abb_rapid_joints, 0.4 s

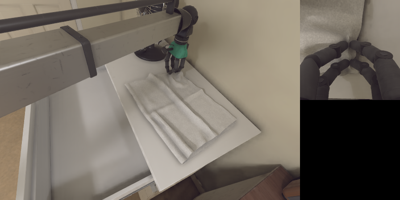R joints 68 301 302 0 -90 -72, 458 -1004 196, 0 0 -100, 100 7 0, 1, tips 18 -10 148, 18 7 148, -18 7 148, -18 -8 148. Torso joints 803. Camera 13 -608 602, 55 -37 -75, -43 -89 12
MoveAbsJ [67.9,300.8,302.5,0.0,-89.8,-71.7], vmax, fine, tool0;
g_MoveTo 1.0;
Set_thumb [18.2,-9.9,147.7];
Set_index [18.4,7.1,148.4];
Set_middle [-18.4,7.2,148.1];
Set_ring [-18.4,-8.4,148.2];
Set_torso [803.0];

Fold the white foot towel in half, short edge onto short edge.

g_MoveTo 0.0;
Set_thumb [18.2,3.1,142.2];
Set_index [18.4,-11.6,139.4];
Set_middle [-18.4,-9.8,139.7];
Set_ring [-18.4,9.2,139.7];
Set_torso [792.9];
